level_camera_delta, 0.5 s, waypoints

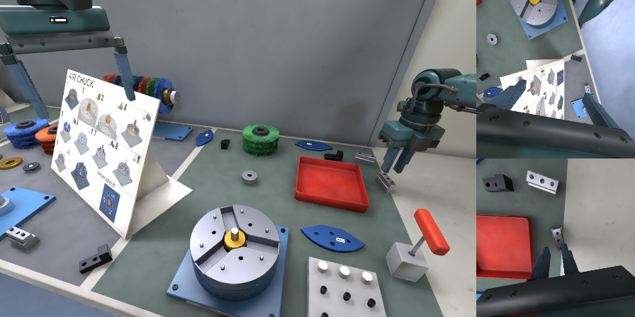R 395 335 447, -2 100 0, 100 2 -1, 22. L -233 117 332, 0 100 0, -79 0 -61, 110. Base. Head 0 34. Camera 406, 0 57 82, 100 0 0

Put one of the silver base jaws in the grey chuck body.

R503504503501502500512 L500500500 B500500500
